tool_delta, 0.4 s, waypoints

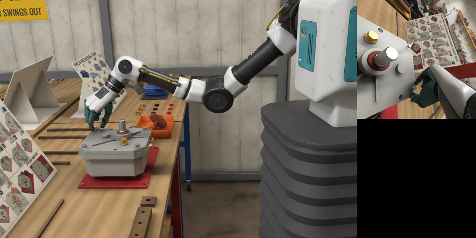R -291 424 1192, -24 94 25, -71 1 -70, 11, tips 15 28 124, 15 65 125, 6 43 74, -10 40 66, -22 39 59. Base. Camera 1442, -1 32 95, 100 4 0

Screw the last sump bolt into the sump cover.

R499498501474492436501t500500500i500500500m500500500r500500500l500500500 B500500500
